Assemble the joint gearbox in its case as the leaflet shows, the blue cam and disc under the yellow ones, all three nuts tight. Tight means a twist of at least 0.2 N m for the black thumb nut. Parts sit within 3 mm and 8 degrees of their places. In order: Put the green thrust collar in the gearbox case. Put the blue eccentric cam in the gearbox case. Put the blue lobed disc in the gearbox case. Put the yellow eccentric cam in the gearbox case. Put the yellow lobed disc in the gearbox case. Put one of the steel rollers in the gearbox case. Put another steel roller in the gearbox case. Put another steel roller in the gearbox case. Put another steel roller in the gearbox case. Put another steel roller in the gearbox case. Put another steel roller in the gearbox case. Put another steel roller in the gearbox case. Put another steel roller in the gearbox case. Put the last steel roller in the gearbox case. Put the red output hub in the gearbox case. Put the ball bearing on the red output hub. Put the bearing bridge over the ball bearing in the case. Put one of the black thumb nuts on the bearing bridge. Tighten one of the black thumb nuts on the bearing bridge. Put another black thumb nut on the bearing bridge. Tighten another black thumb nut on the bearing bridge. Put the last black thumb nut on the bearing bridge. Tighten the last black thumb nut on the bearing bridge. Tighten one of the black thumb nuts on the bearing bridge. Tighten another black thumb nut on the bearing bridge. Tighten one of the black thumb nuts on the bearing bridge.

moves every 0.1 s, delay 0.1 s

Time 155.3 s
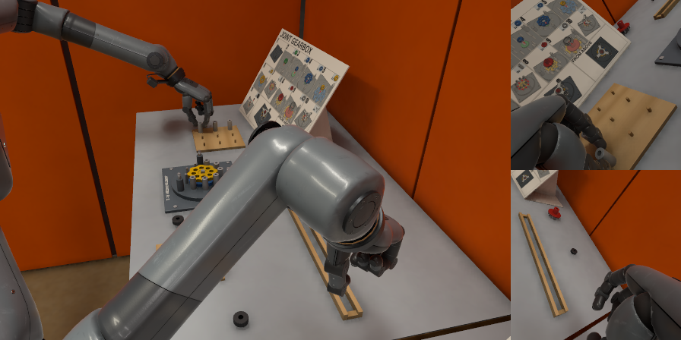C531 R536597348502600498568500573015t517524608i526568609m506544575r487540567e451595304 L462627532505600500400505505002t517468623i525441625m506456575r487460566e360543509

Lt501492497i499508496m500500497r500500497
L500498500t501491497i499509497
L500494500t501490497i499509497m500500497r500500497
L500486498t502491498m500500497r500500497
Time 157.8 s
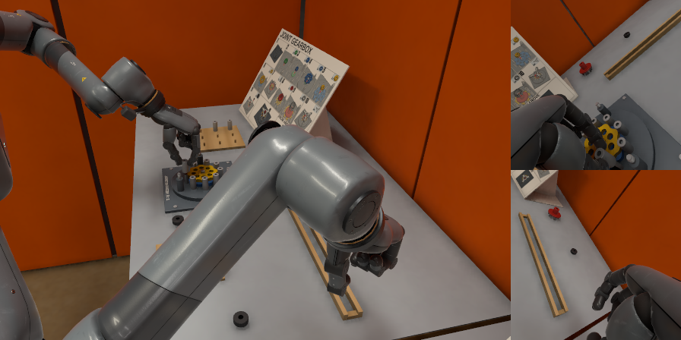C531 R536597348502600498568500573015t517524608i526568609m506544575r487540567e451595304 L463616457499600500402499480001t516466623i524442624m506455563r486457556e366557507

L501501500501500501500
L501503500
L501504500
L500504500
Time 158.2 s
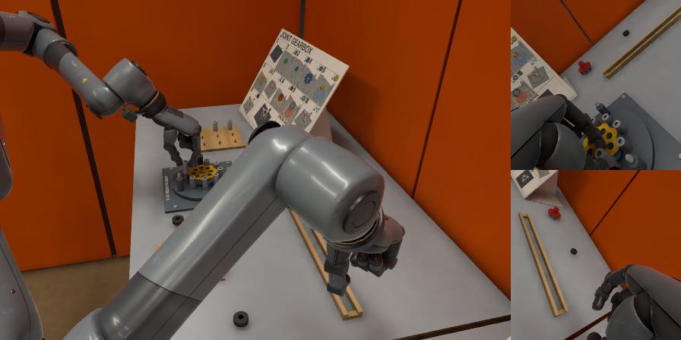C531 R536597348502600498568500573015t517524608i526568609m506544575r487540567e451595304 L464617457498600500402498480001t516466623i524442624m506455563r486457556e367557507

L499504500t503491497
L499504500
L499505500
L500506500
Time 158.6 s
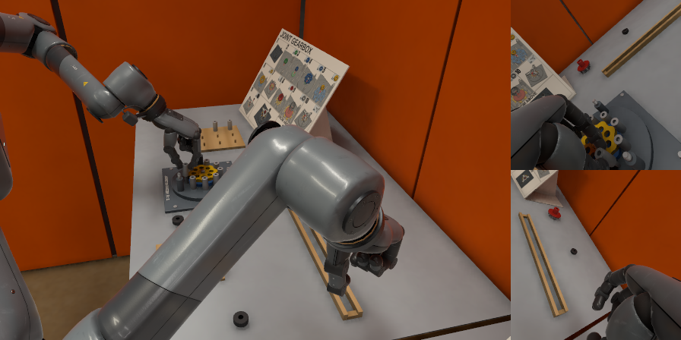C531 R536597348502600498568500573015t517524608i526568609m506544575r487540567e451595304 L463619457498600500402498480001t517466623i524442625m506455563r486457556e367558507

L500506500
L500505500
L500506500
L499506500500500498500
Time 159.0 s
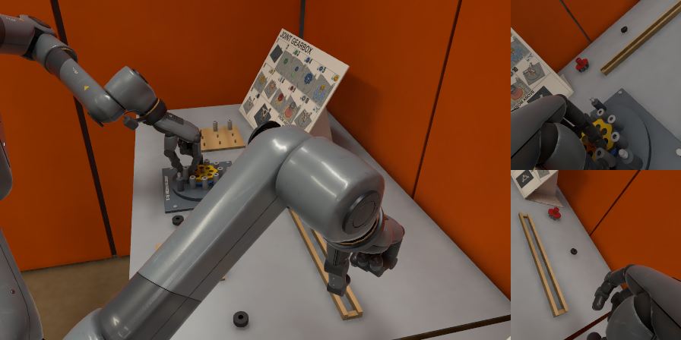C531 R536597348502600498568500573015t517524608i526568609m506544575r487540567e451595304 L463621457498600501402498480001t516466623i524442624m506455563r486457556e367559506

L498504500501500495500
L498502500501500495500
hold
hold
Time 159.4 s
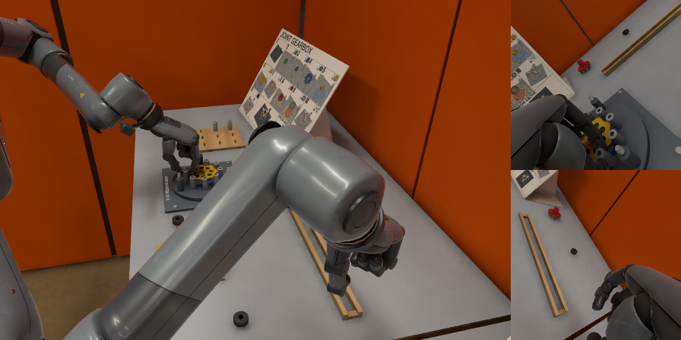C531 R536597348502600498568500573015t517524608i526568609m506544575r487540567e451595304 L463623457504600501402504480001t517466623i524442624m506455563r486457556e365561506

hold
Lt502495499i500504499
Lt500499500i500500501
Lt500501500i500499500
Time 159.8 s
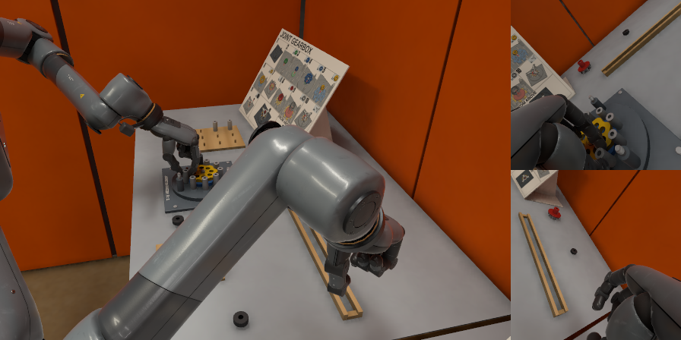C531 R536597348502600498568500573015t517524608i526568609m506544575r487540567e451595304 L463623457504600501402504480002t517467623i525441625m506455563r486457556e364561506

Lt500502500i500499499
Lt500502500i500498499
Lt500502500
hold
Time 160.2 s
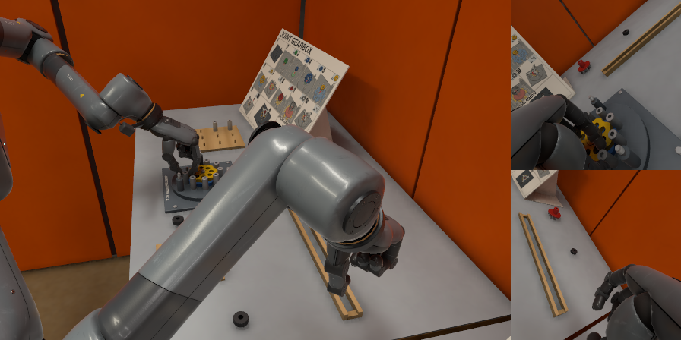C531 R536597348502600498568500573015t517524608i526568609m506544575r487540567e451595304 L463623457504600501402504480006t516469623i525439625m506455563r486457556e364561506

Li500498500m500501505r500502504
L500497500t500501500i500498500m500502507r500501505
L500493501i500498500m500501509r500501505
L501487507t500501500r500501506
L502481516500501500500m500499504e495478506
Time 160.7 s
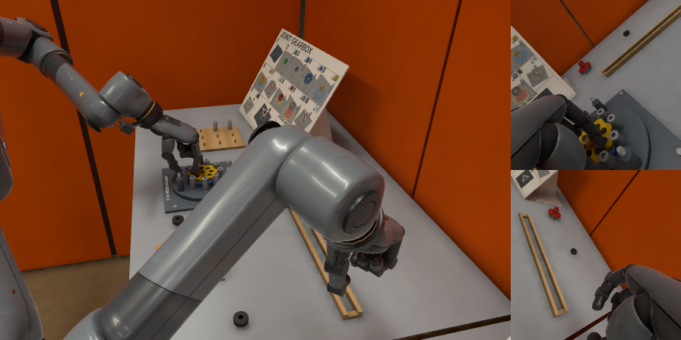C531 R536597348502600498568500573015t517524608i526568609m506544575r487540567e451595304 L463621457504600501402504480007t516470623i525437625m506457571r487458561e364559506

L504481529500503500500m500499503r500501504e490470507
L506486542500504501500m500500502
L507492552500505501500
L508497558500506501500
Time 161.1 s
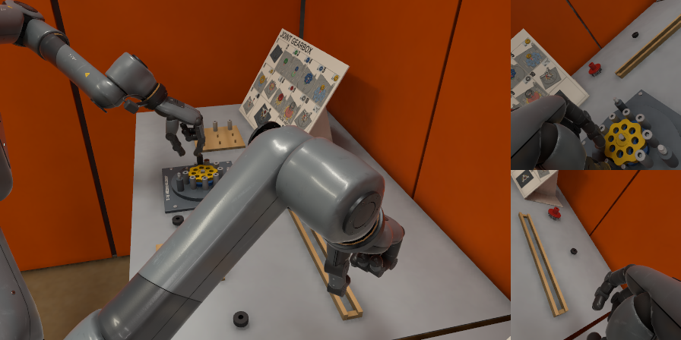C531 R536597348502600498568500573015t517524608i526568609m506544575r487540567e451595304 L465615469503600501401503483008t516471623i525436625m506456575r487459566e360550508

L509499561500506501500
L509500561500505501500
L509500561500505501500
L508499562500506501500
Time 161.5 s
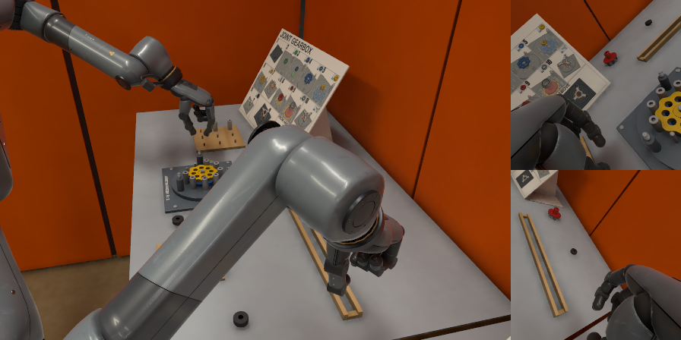C531 R536597348502600498568500573015t517524608i526568609m506544575r487540567e451595304 L468614495501600501400501492008t516471623i525436625m506456575r487460566e358541509

L508500561500506501500
L508502558500505501500
L507508550500505501500
L505514540500504500500
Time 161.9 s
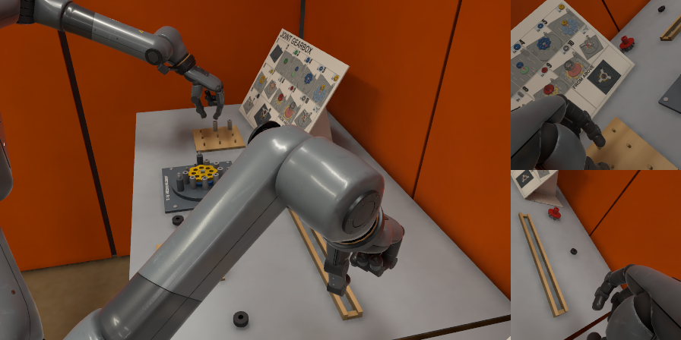C531 R536597348502600498568500573015t517524608i526568609m506544575r487540567e451595304 L472615524500600500400500501008t516471623i525436625m506456575r487460566e366540510

L502517526500503500500
L500514514e509506499
L500508506
L500503502501500500500
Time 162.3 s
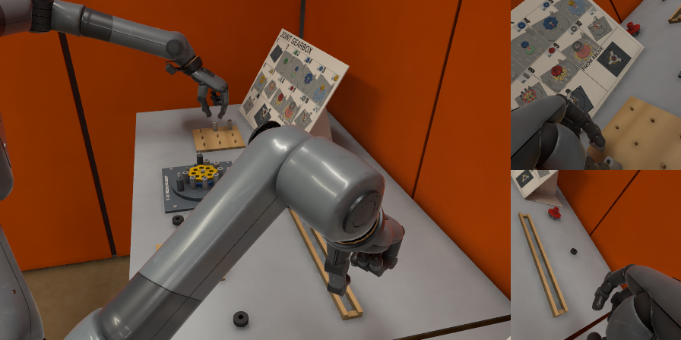C531 R536597348502600498568500573015t517524608i526568609m506544575r487540567e451595304 L473621534500600500400500505008t516471623i525436625m506456575r487460566e371543509

hold
hold
hold
L499501500500500498500t500503500i500497500
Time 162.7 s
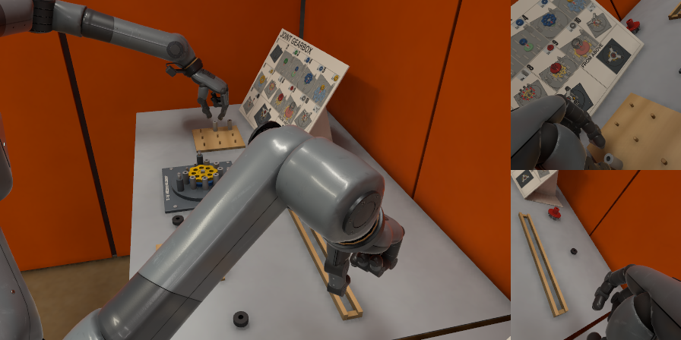C531 R536597348502600498568500573015t517524608i526568609m506544575r487540567e451595304 L473621535500600500400500505008t516471623i525436625m506456575r487460566e371543509

L499503500500500496500
L498508500500500496500
L499512501
L500512501
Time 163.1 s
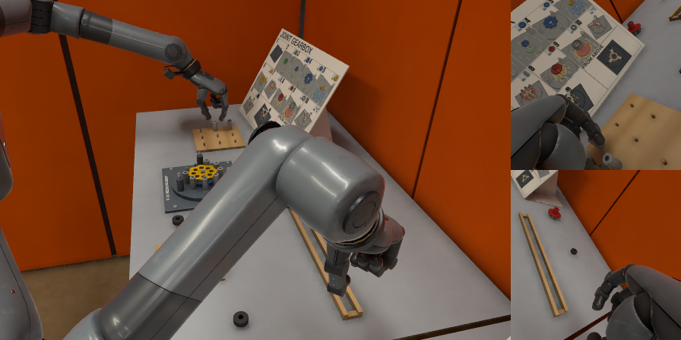C531 R536597348502600498568500573015t517524608i526568609m506544575r487540567e451595304 L473623534504600500400504505012t516473623i525434625m506456575r487460566e370545509

L501509500
hold
hold
hold
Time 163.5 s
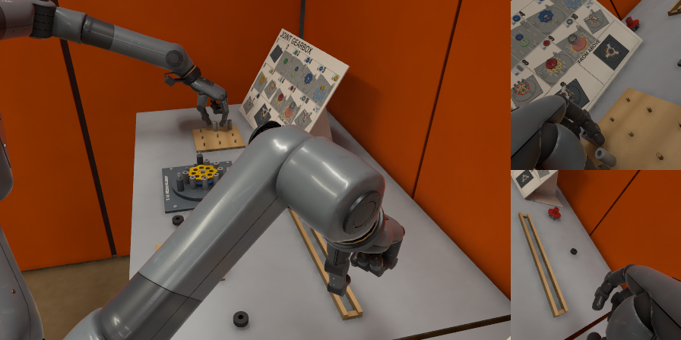C531 R536597348502600498568500573015t517524608i526568609m506544575r487540567e451595304 L473627535504600500400504505012t516473623i525433625m506456575r487460566e371547509

hold
Lt501499500i500501500
Lt501496500i500504500
hold
Li500504500
Lt500498500i500504500
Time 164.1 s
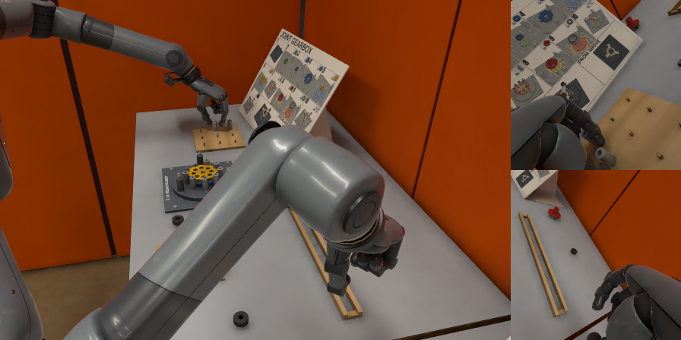C531 R536597348502600498568500573015t517524608i526568609m506544575r487540567e451595304 L473627535504600500400504505007t517470623i525437625m506456575r487460566e371547509

Lt500498500i500504500
Li500504500
Lt500497500i500504500
Li500499500
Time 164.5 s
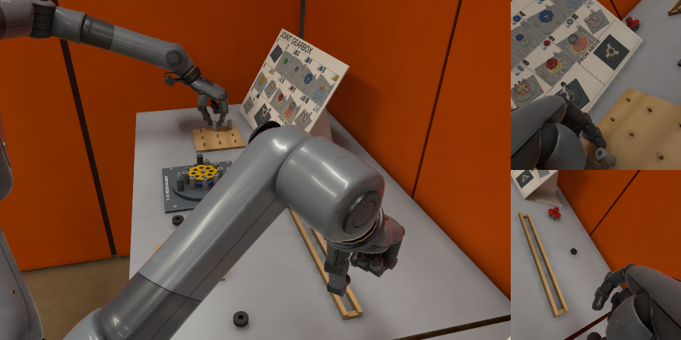C531 R536597348502600498568500573015t517524608i526568609m506544575r487540567e451595304 L473627535504600500400504505003t517469623i525441625m506456575r487460566e371547509

L499497500t500499500i500503499
L499492499t500495498i499507497m500500497r500500498
L500484496t501492497i499511496r500500497
L499477491500502500500i499509497m500500497
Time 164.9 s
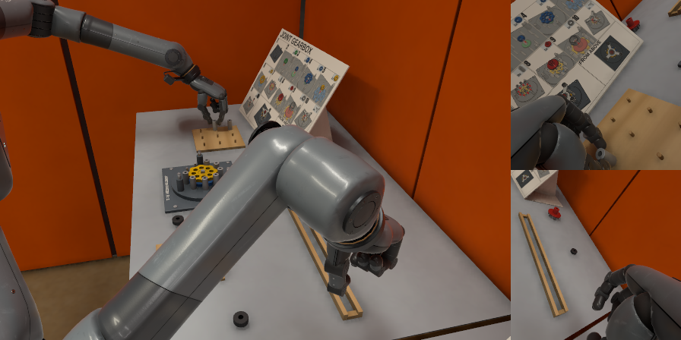C531 R536597348502600498568500573015t517524608i526568609m506544575r487540567e451595304 L473624535504600501400504505002t517468623i524442624m506456573r487459565e369545509

L497472480499504500500t502491498m500500497r500500497
L496470468499505500500m500500497r500500497
L494475455499507501500m500500497
L493483445499509502500t502492498m500500497r500500497e488484499
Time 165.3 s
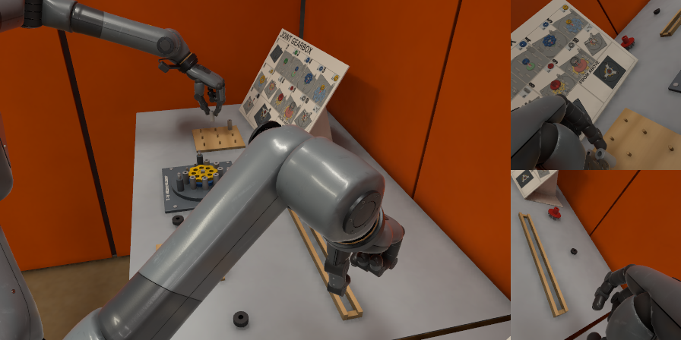C531 R536597348502600498568500573015t517524608i526568609m506544575r487540567e451595304 L472613524504600500401504511001t516467623i524443624m506456569r487459561e363538509

L493491440499510502500e491488499
L493496438499510502500m500500497r500499497e493492499
L492500437499510502500
L492499438499510501500
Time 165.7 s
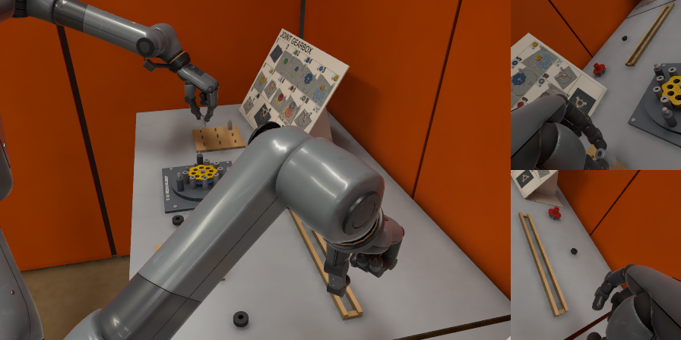C531 R536597348502600498568500573015t517524608i526568609m506544575r487540567e452596304 L468609498502600499403502525001t516467623i524443624m506456566r487459558e360534509

L491501440498510501500m500499498r500499499
L491504444498509502500
L494511454499508501500
L496517465499506501500
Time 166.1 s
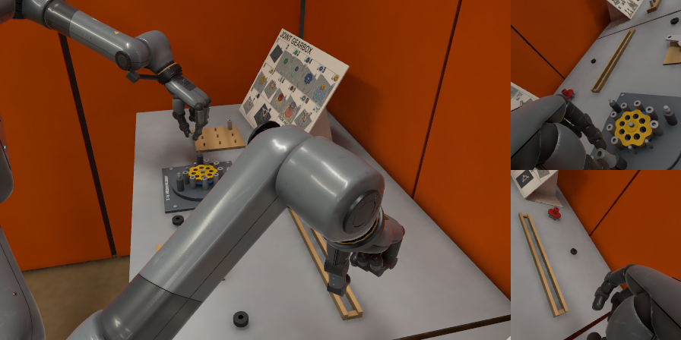C531 R536597348502600498568500573015t517524608i526568609m506544575r487540567e452596304 L465610473499600497408500539001t516467623i524443624m506455564r487458557e362537509

L497516478
L498511489499502500500
L499505496
hold
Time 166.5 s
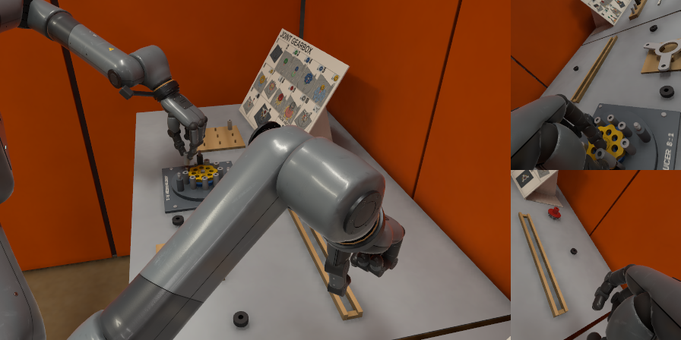C531 R536597348502600498568500573015t517524608i526568609m506544575r487540567e452596304 L464616464498600497410500543001t516467623i524443624m506455564r486458557e364541509

L500500500
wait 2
L501501500501500501500
L501502500502500502500
L501504500
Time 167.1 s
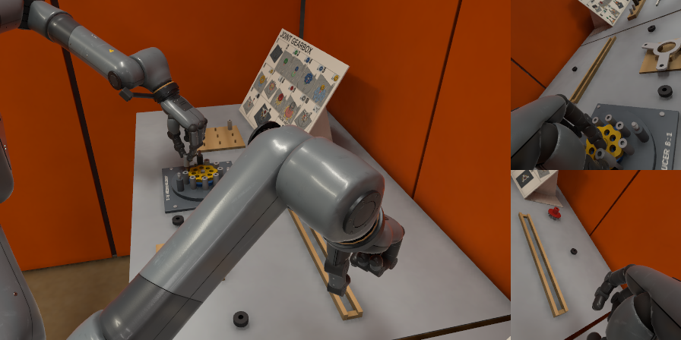C531 R536597348502600498568500573015t517524608i526568609m506544575r487540567e452596304 L464617464498600497410499543001t516467623i524443624m506455564r486458557e365542509

L500505500
L499505500t503492498
L499505500
L499505500
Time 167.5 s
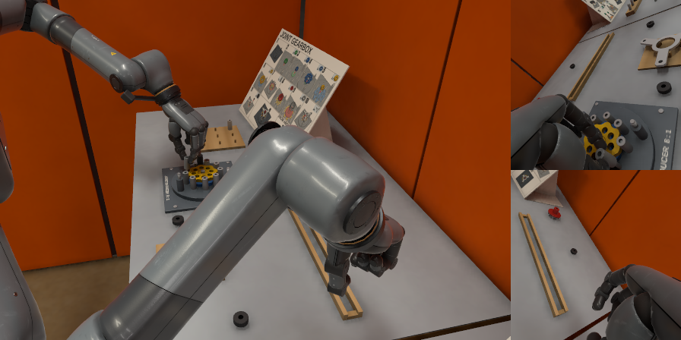C531 R536597348502600498568500573015t517524608i526568609m506544575r487540567e452596304 L464619464497600498410498543001t517467623i524443624m506455564r486458557e365543509

L500505500
L500505500
L499506500t500495499r500499499
L499506500t500499500i500502500
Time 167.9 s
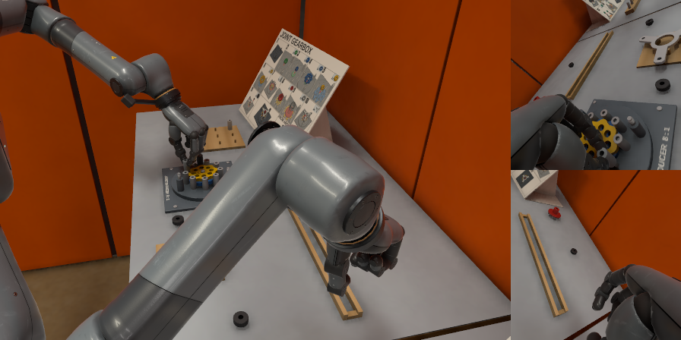C531 R536597348502600498568500573015t517524608i526568609m506544575r487540567e452596304 L464621464497600498410498543000t517464622i524446623m506455564r486458557e365544509

L499506500i500501500m500500501r500500501
L498505500500500497500t502498499i500503499m500500502r500501502
L497502499500500494500t502496499i500505498m500500501
Lt502495499i500507498r500500499
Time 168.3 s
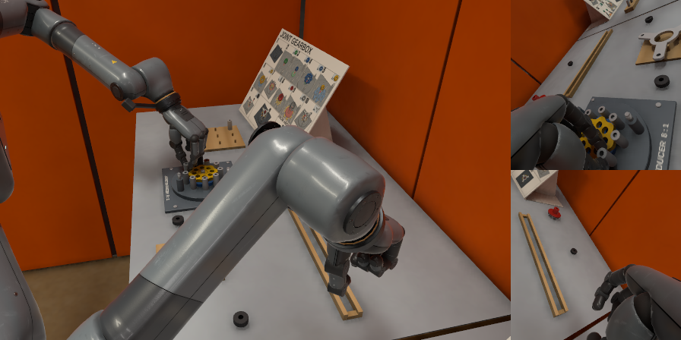C531 R536597348501600498568500573015t517524608i526568609m506544575r487540567e452596304 L464623465500600498410501543000t516466623i524444624m506455565r487458558e364546509

Lt502494498i499508497m500500499
L500500500t502493498i499510496
Lt503493498m500500499
Lt503492498
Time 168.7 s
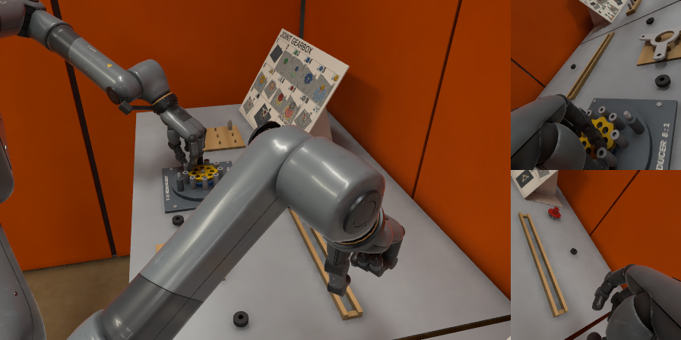C531 R536597348501600498568500573015t517524608i526568609m506544575r487540567e452596304 L464623465502600498410503543000t516466623i524443625m506455564r486457557e363546509

Lm500500499
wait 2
Lt502495499i499507498
Lt501499500i500502500
Lt500501500i500499500
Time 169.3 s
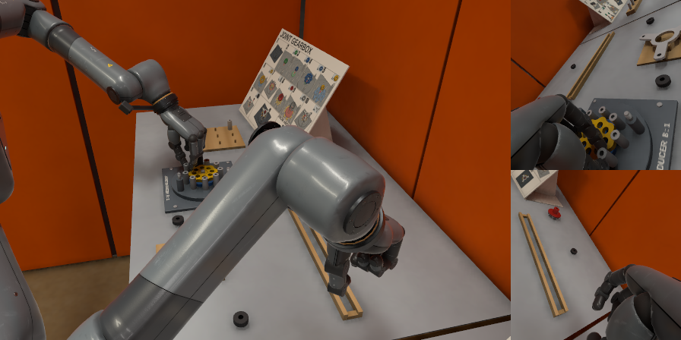C531 R536597348502600498568500573015t517524608i526568609m506544575r487540567e452596304 L464623465502600498410503543001t516467623i524443625m506455563r486457556e363546509

Lt500501500i500499500
Lt500502500i500498500
Lt500503500i500498500
Lt500503500i500497499
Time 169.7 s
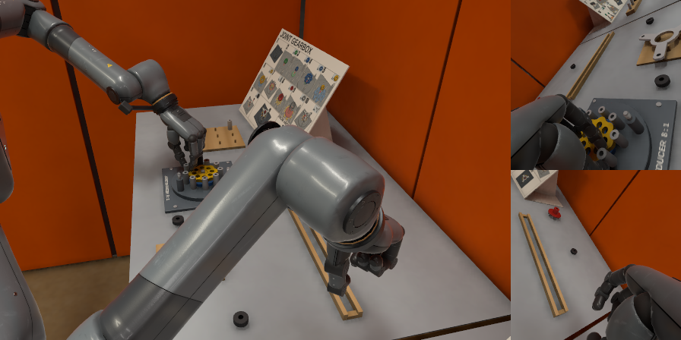C531 R536597348502600498568500573015t517524608i526568609m506544575r487540567e452596304 L463623464502600498410503543004t515469623i525440625m506455563r486457556e363546509

Lt500501500
Li500497500m500501504r500501503
Lt501500500m500500506r500502506
L500498500t501501500m500500506r500502507
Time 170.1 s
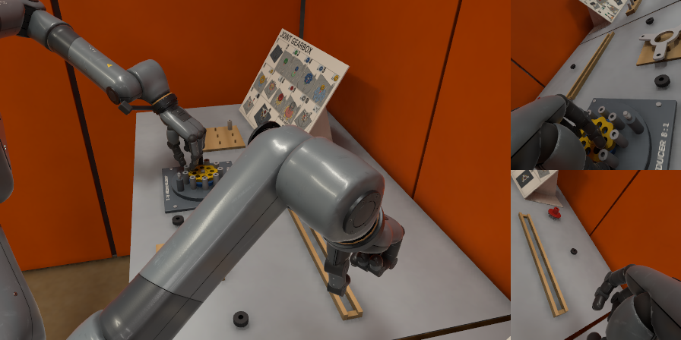C531 R536597348502600498568500573015t517524608i526568609m506544575r487540567e452596304 L463623464502600498410503543007t516470623i525437625m506456567r487459559e363546509

L500495501i500499500m500500506r500501506
L501490504500499500500m500500505r500500504
L503483512500497500500m500500504r500500503
L506480523501495500500
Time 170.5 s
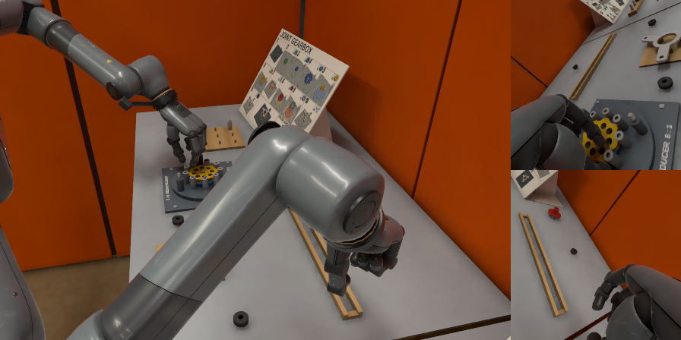C531 R536597348502600498568500573015t517524608i526568609m506544575r487540567e452596304 L464619467502600498409503541008t516471623i525436625m506456573r487460566e362543509

L510484536501493500500
L513491546500491500500m500500501
L515496553500489499500
L516498557501488499500
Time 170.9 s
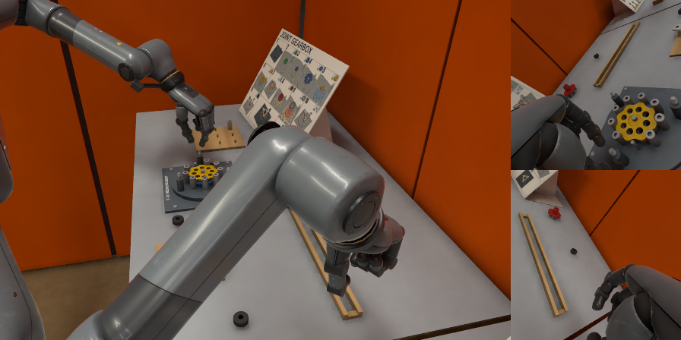C531 R536597348502600498568500573015t517524608i526568609m506544575r487540567e452596304 L468614483502600499405503531008t516471623i525436625m506456575r487460567e361539509

L516500558501488500500
L516500558501488500500
L516499558502488499500
L516499557502488499500e514503500
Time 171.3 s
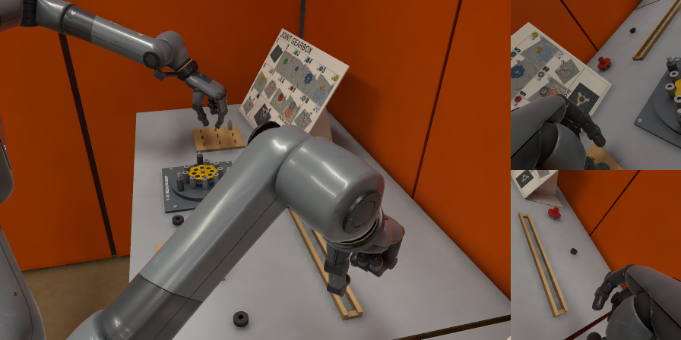C531 R536597348502600498568500573015t517524608i526568609m506544575r487540567e452596304 L476614511503600501401503511008t516471623i525436625m506456575r487460567e366541510

L515501556502488499500e519505500
L514505552502489499500e520508499
L511513541501492499500
L508518528501494500500
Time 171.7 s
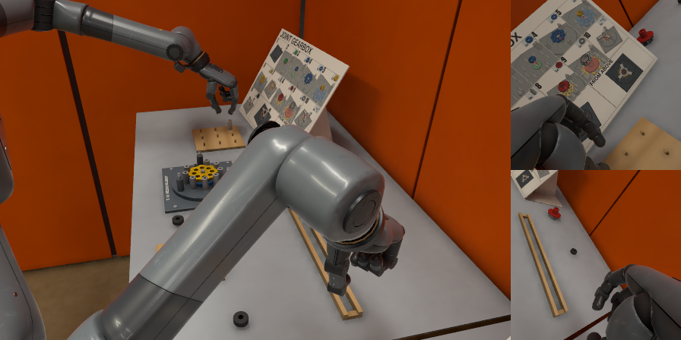C531 R536597348502600498568500573015t517524608i526568609m506544575r487540567e452596304 L483616533504600502400504496008t516471623i525436625m506456575r487460567e374544509

L504516516501496500500
L502511507
L500505502
hold
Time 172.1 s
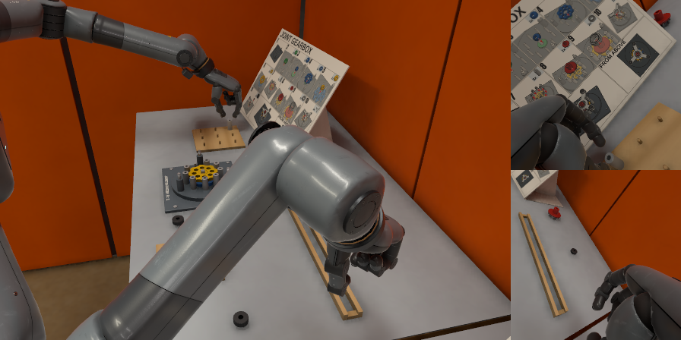C531 R536597348502600498568500573015t517524608i526568609m506544575r487540567e452596304 L484621537504600503400504492008t516471623i525436625m506456575r487460567e378547508

L500500500
hold
L500501500t500503500i500497500
L500503500499500499500
L500506500498500499500
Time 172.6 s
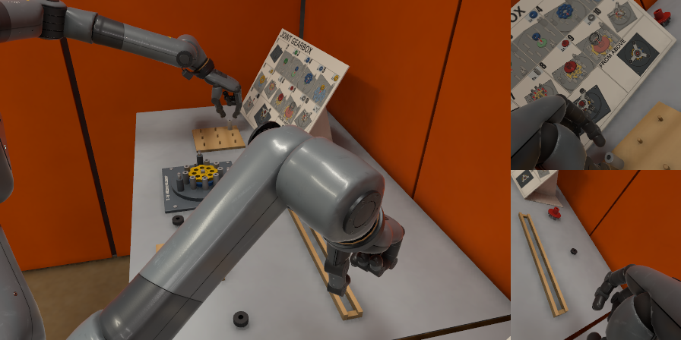C531 R536597348502600498568500573015t517524608i526568609m506544575r487540567e452596304 L484622537504600503400504493011t516472623i525435625m506456575r487460567e378548508

L500509500
L501512500499500500500
L500510500
L500506499
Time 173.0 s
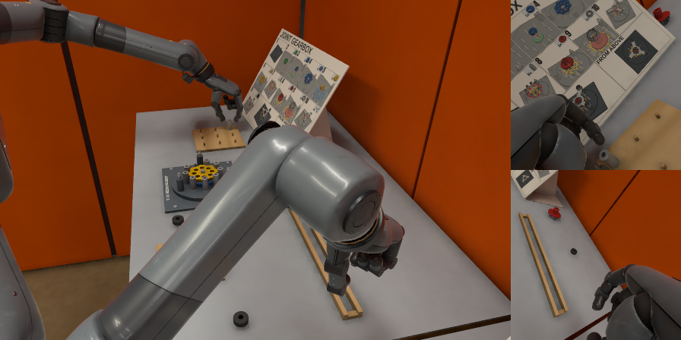C531 R536597348502600498568500573015t517524608i526568609m506544575r487540567e452596304 L484626537505600501400505492013t516474623i525433625m506456575r487460567e379550508

L500503500
L500501500
hold
hold
